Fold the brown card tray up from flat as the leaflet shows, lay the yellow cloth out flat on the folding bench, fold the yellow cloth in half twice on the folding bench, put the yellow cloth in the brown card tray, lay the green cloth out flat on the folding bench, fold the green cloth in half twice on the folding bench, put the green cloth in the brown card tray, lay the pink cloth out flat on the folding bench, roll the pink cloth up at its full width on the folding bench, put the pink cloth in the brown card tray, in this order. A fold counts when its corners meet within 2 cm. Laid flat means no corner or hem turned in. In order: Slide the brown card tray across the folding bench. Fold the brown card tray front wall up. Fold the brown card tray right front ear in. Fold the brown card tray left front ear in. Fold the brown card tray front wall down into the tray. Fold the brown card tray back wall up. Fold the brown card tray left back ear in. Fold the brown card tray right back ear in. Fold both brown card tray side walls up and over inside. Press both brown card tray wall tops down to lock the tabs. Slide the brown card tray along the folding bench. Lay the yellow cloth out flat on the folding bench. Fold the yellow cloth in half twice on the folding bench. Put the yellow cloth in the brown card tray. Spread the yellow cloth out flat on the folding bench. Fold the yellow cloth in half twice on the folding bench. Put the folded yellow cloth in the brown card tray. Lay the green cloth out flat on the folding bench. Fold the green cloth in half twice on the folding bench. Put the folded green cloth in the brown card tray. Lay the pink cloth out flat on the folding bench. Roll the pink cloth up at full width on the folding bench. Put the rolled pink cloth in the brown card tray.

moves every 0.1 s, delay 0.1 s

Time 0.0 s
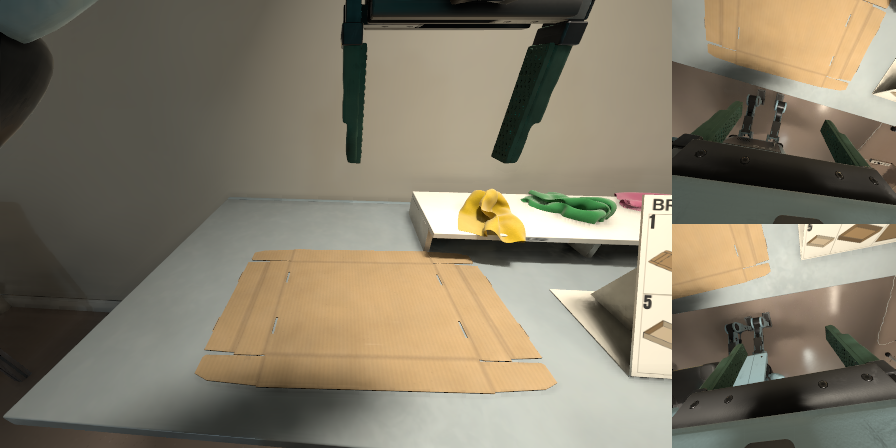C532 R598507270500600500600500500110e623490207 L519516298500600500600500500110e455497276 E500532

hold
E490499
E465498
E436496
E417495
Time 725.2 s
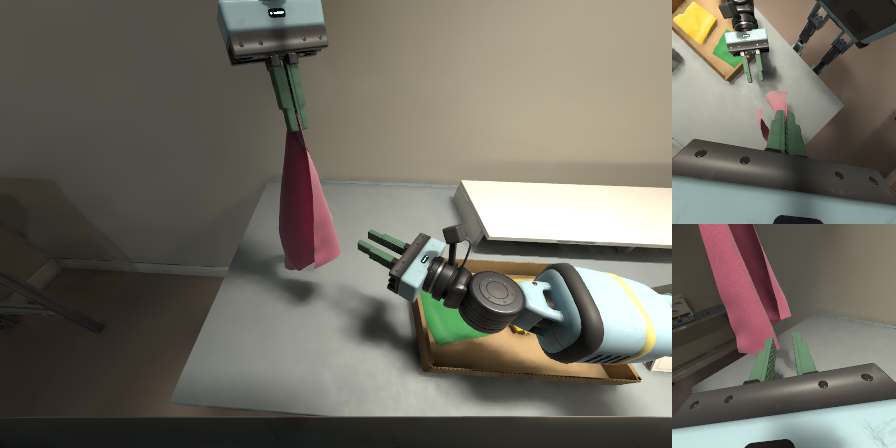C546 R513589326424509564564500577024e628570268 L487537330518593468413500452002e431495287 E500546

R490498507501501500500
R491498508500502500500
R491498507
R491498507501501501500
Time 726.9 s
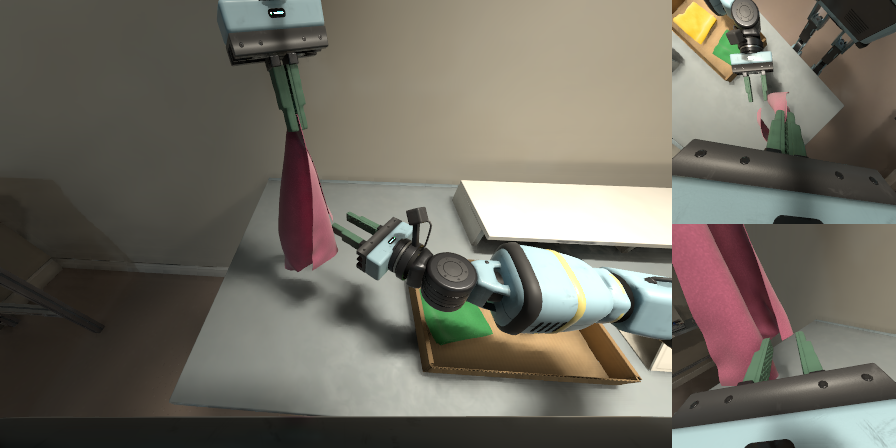C546 R503587336427507568568500574033e617573280 L487537330518593468413500452002e430495287 E500546

R494501505
R493501505
R494500505
R495500505
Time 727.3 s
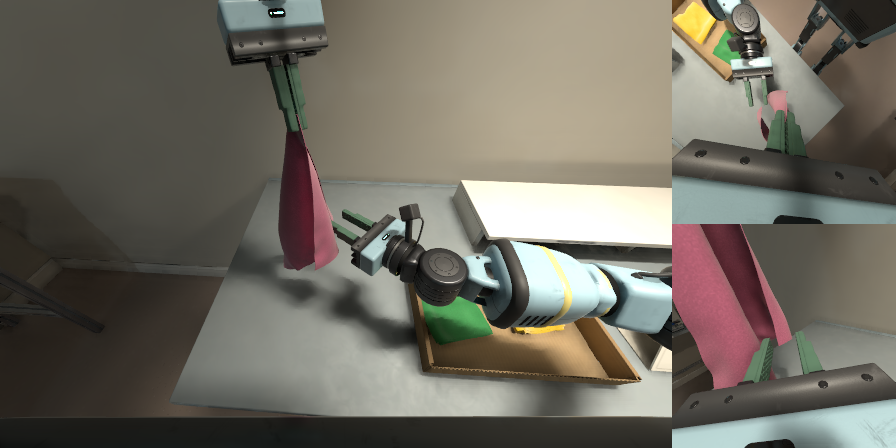C546 R500587339427507567568500574033e614573282 L487537330518593468413500452002e430495287 E500546

R495500505
R495500505
R494500505
R494500505
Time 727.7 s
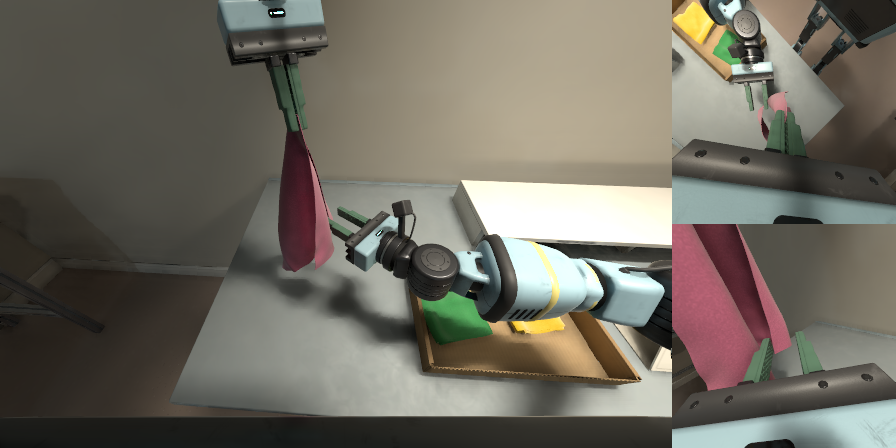C546 R498587341427507567568500574033e612573284 L487537330518593468413500452002e430495287 E500546

R495500505
hold
hold
hold
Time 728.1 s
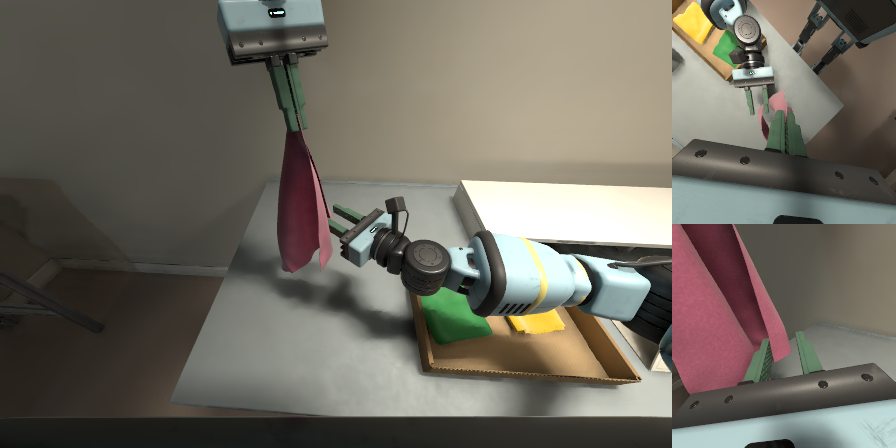C546 R496587343427507567568500574033e610573285 L487537330518593468413500452002e430495287 E500546

hold
hold
hold
hold
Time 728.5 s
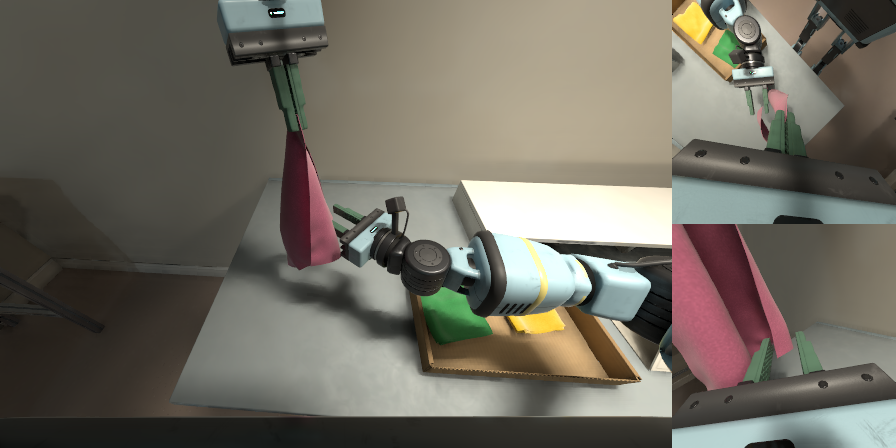C546 R496587343427507567568500574033e610573285 L487537330518593468413500452002e430495287 E500546

hold
hold
hold
hold
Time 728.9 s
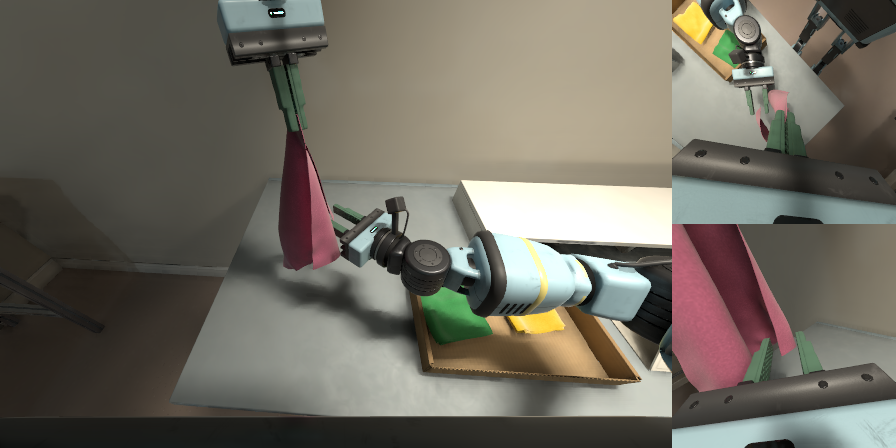C546 R496587343427507567568500574033e610573285 L487537330518593468413500452002e430495287 E500546

hold
hold
hold
hold
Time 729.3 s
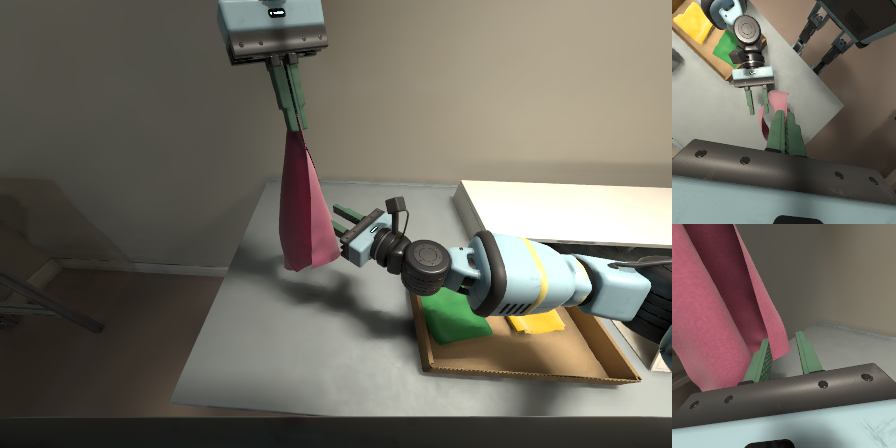C546 R496587343427507567568500574033e610573285 L487537330518593468413500452002e430495287 E500546

hold
hold
R500500500500500500494
hold
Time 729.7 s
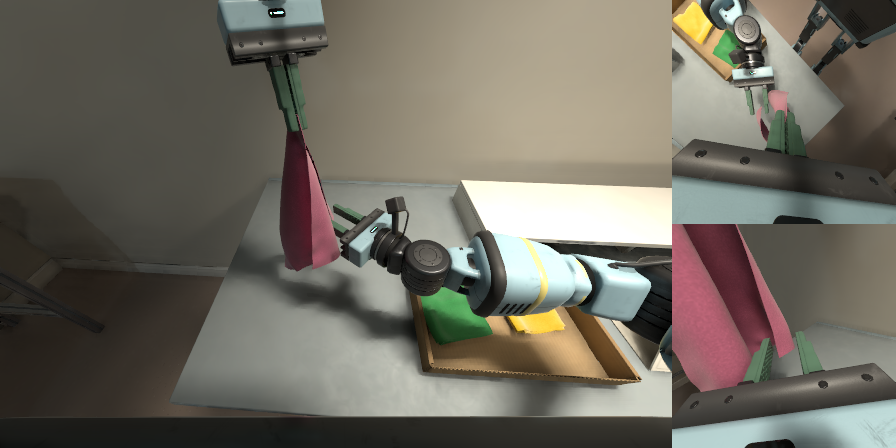C546 R496587343427507567568500574033e610573285 L487537330518593468413501452002e430495287 E500546

hold
hold
R499500500500500500495
hold
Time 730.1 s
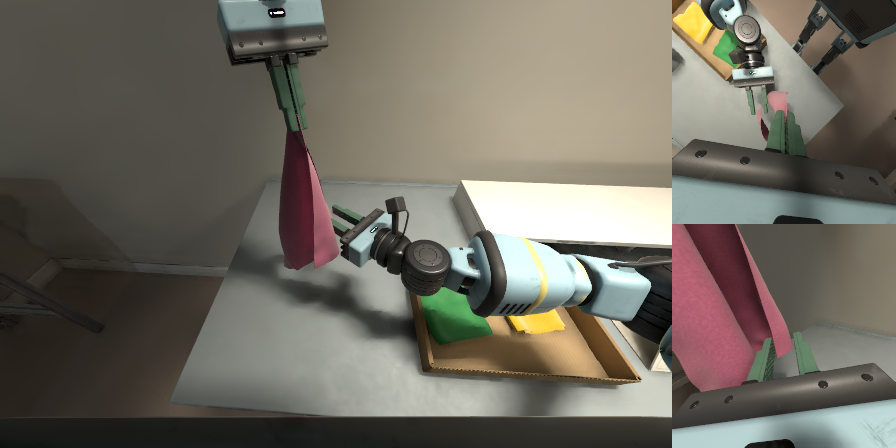C546 R496587343427507567568500574027e610573285 L487537330518593468413500452002e430495287 E500546

R500501500500500500494
hold
R501500499500500500495
R501500499
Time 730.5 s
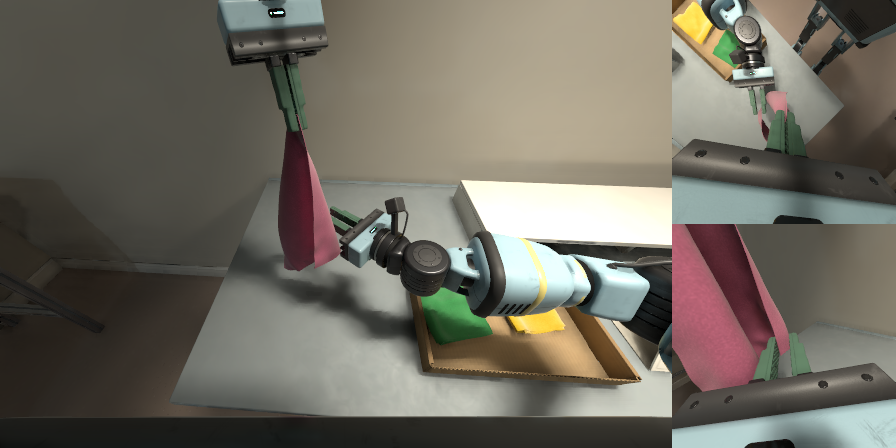C546 R496588343427507567568500574016e610573285 L487537330518593468413500452002e430495287 E500546

R500501500500500500496
hold
hold
hold
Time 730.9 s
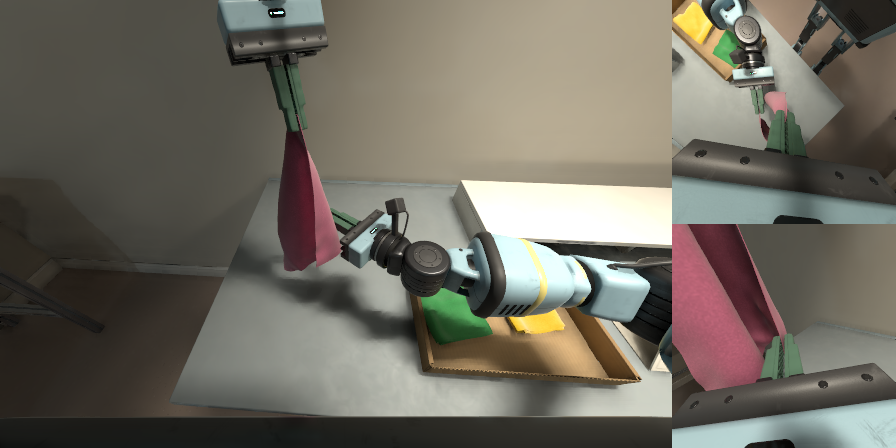C546 R496588343427507567568500574004e610573285 L487537330518593468413500452002e430495287 E500546

R500500500500500500495
hold
hold
hold
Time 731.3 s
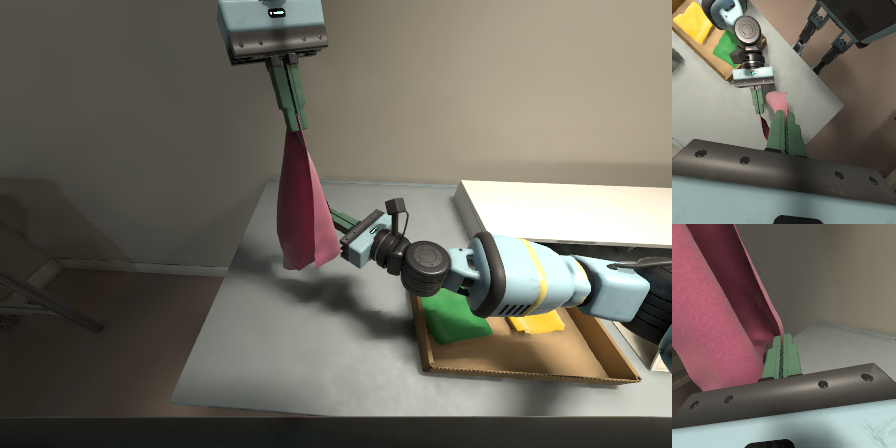C546 R496588343427507567568500574002e610573285 L487537330518593468413500452002e430495287 E500546

hold
hold
hold
hold
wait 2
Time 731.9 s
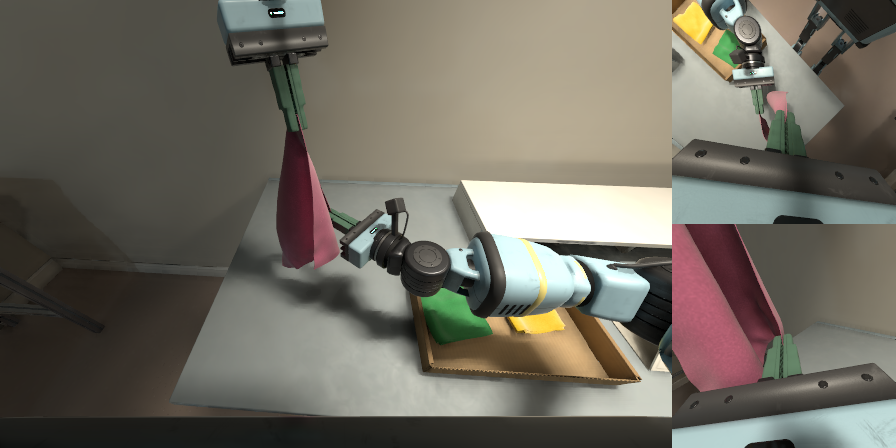C546 R496588343427507567568500574002e610573285 L487537330518593468413500452002e430495287 E500546

hold
hold
hold
hold
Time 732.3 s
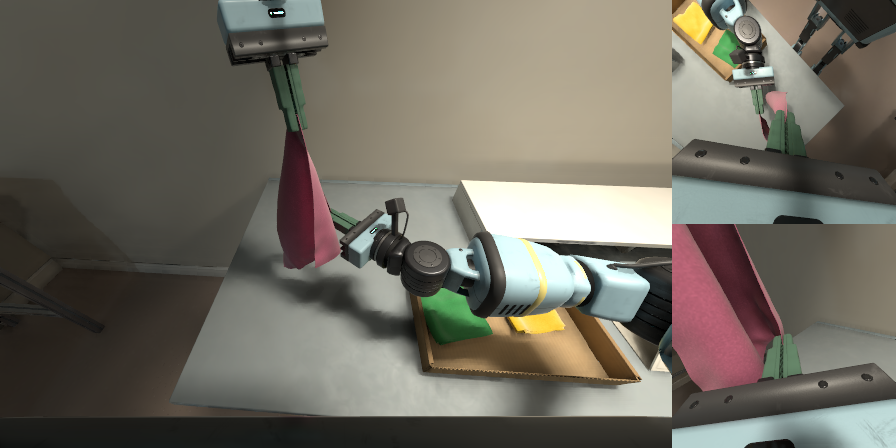C546 R496588343427507567568500574002e610573285 L487537330518593468413500452002e430495287 E500546

hold
hold
hold
hold
R503499496500497500500e505495497 L496500496501505499500
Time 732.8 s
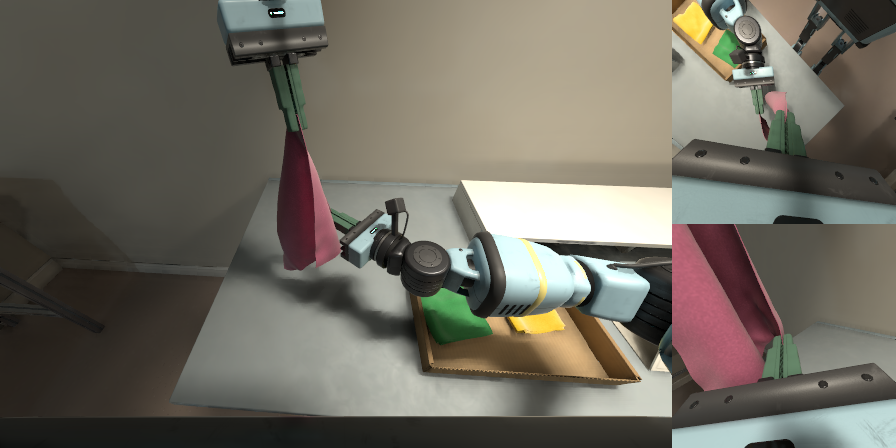C546 R496588343427507567568500574002e610573285 L487537330518593468413500452002e430495287 E500546

R505498493500493500500e511491494 L493500492501510498500
R506496491500491500500e513490493 L492500491502512498500
R507497491500491500500e513491493 L491501492502512498500
R507496491499491499500e512486495 L492500493501512498500
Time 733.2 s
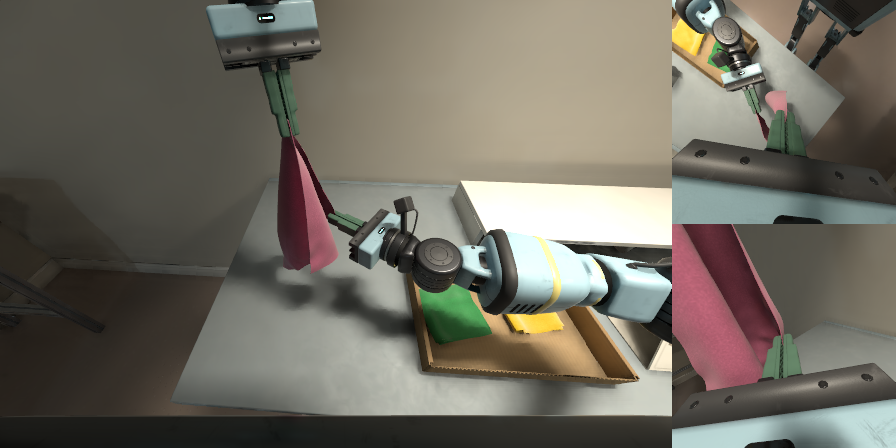C546 R498587340420507560560500580002e613571283 L484538327516593467406504465002e427495286 E500546

R507495491498491497500e511479498 L492501493501512498500
R506495490496491495500e509468502 L492502492502512498500
R505495490495491493500e506459504 L492501492502512498500
R506495490494491491500 L492501492502512497500
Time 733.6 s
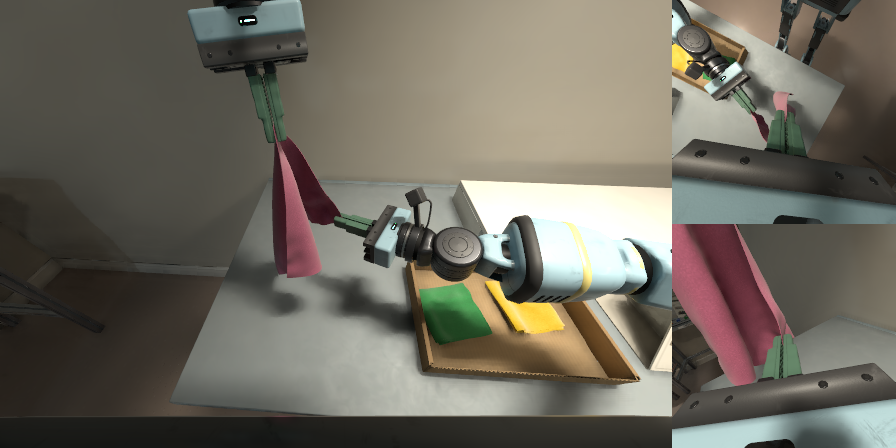C546 R501585335413514548549501587002e618562282 L481538324513594467402508483002e423494285 E500546

R506497490494491490500 L492502493502512497500
R505497490495491490500 L492503493501512498500
R505496491495491491500 L492503492501512498500
R505496491495491491500 L492503492502512498500
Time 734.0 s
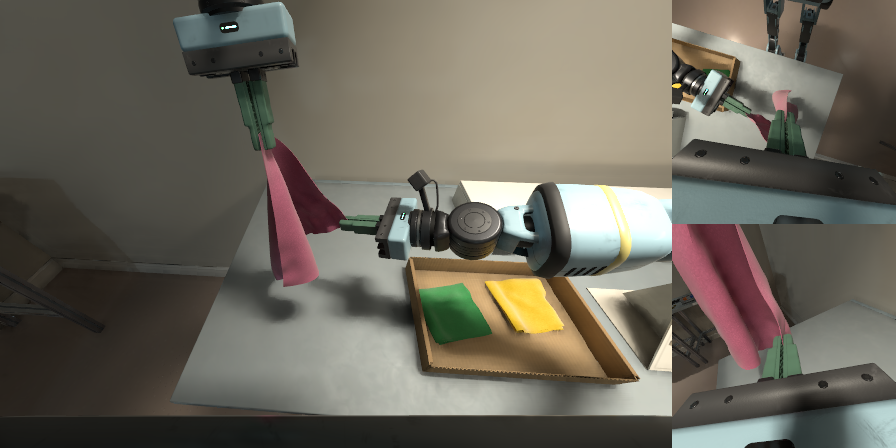C546 R503583331411530534536502593002e619544283 L477539320510594467401512502002e418495284 E500546

R505495491496491490500e497472498 L493503492502512498500
R505495490497491490500e497477498 L494503492502511498500
R506497490497491490500e497482498 L493505492502511498500
R505498490496491491500e498488499 L493506492501512498500
